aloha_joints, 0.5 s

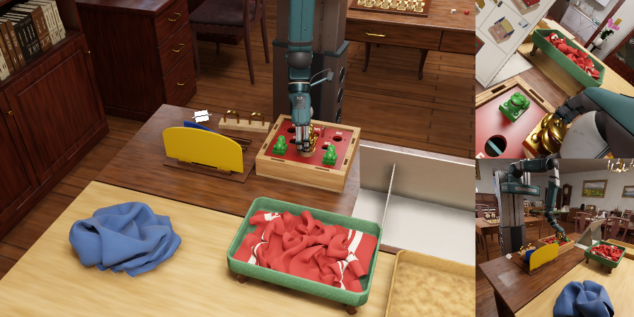R joints -25 79 109 -44 14, 451 207 105, -7 13 -99, 97 24 -3, 50, tips 15 18 124, 21 84 125, 5 83 124. Torso joints 936. Base. Camera 1563 618 972, -68 -39 -62, -47 88 -5
[-0.435, 1.376, 1.904, -0.765, 0.243, 0.53, 0.015, 0.018, 0.124, 0.021, 0.084, 0.125, 0.005, 0.083, 0.124, 0.936, 0.000, 0.000, 0.000]

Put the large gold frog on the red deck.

[-0.437, 1.401, 1.883, -0.769, 0.245, 0.37, 0.018, 0.043, 0.119, 0.021, 0.069, 0.124, 0.004, 0.073, 0.123, 0.936, 0.000, 0.000, 0.000]
